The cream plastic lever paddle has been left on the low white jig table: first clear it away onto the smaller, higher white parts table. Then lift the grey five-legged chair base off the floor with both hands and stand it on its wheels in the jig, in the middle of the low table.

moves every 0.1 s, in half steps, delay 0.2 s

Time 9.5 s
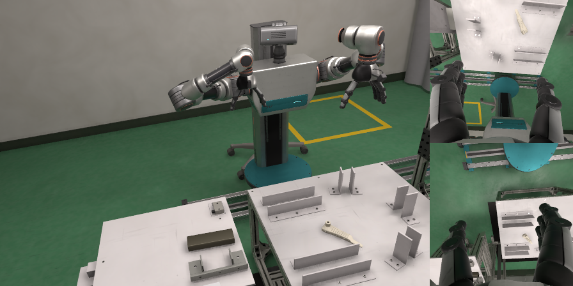C530 R515649598500600499598500519126t500425645i523574647m500574647r477574647e442629590 L618628534501600501402501481126t500576645i523426647m500426647r477426647e653607603

hold
B500498496
B500493485
B500486470
B500480456
B501474445
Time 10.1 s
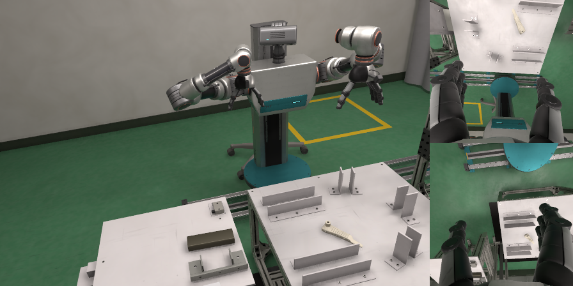C530 R511649599500600499599500516126t500425645i523574647m500574647r477574647e439629592 L612628532500600501401500484126t500576645i523426647m500426647r477426647e650607601

B503470437
B505468432
B506468430
B507469431
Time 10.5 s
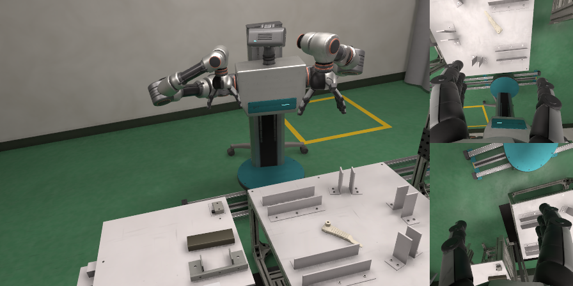C530 R484649607500600499600500499126t500425645i523574647m500574647r477574647e415629611 L571628523501600501400501502126t500576645i523426647m500426647r477426647e624607586

B508471435
B509475443
B509480453
B506486466
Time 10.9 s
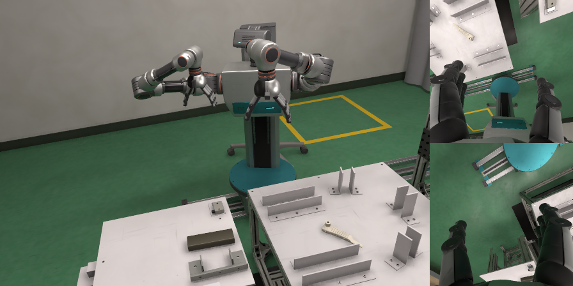C530 R455649620500600499598500478126t500425645i523574647m500574647r477574647e388629639 L523628520501600501402501522126t500576645i523426647m500426647r477426647e587607570

B503493481
hold
hold
hold
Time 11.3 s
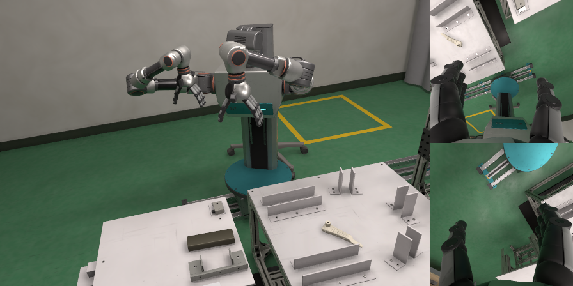C530 R443649626500600499595500469126t500425645i523574647m500574647r477574647e377629655 L502628521502600500405501531126t500576645i523426647m500426647r477426647e567607564

hold
hold
hold
hold
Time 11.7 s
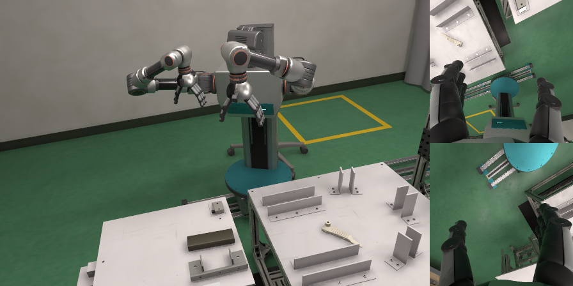C530 R444649626500600499595500470126t500425645i523574647m500574647r477574647e377629654 L504628520501600500405501530126t500576645i523426647m500426647r477426647e568607564

L518518494500512500500t500495500i500505500m500505500r500505500e529498495
L539536487500526500500t500490500i500510500m500510500r500510500e559498491
L558552483500536500500t500488500i500512500m500512500r500512500e577496491
L567564478500542500500t500490500i500511500m500511500r500511500e585496494
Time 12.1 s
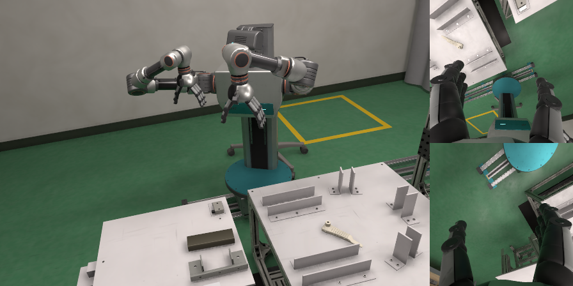C530 R444649626500600499595500470126t500425645i523574647m500574647r477574647e377629654 L506631519501600500407501537126t500573645i523429647m500429647r477429647e570607564

L571570477501546502500t500492500i500511500m500511500r500511500e583506493
L574572477501546502500t500493500i500511500m500511500r500511500e581528487
L574574477500546500500t500494500i500511500m500511500r500511500e577544485
L571574477500546500500t500494500i500511500m500511500r500511500e570546488
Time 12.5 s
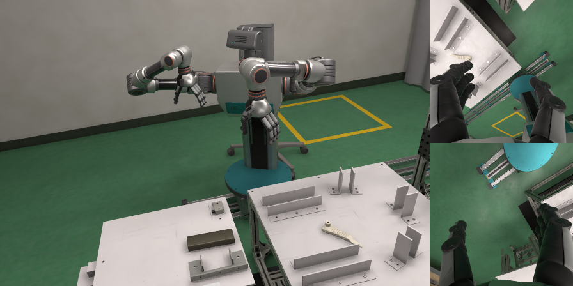C530 R444649626500600499595500470126t500425645i523574647m500574647r477574647e377629655 L521645515501600500424501565101t500561646i523443647m500443647r477443647e587607562

L571572477500548500500t500493500i500511500m500511500r500511500e569546494
L572570479500548500500t500492499i500511500m500511500r500511500
L572570479500546500500t500491499i500505500m500505500r500505500
L573572476500546500500t500490500i500505500m500505500r500505500
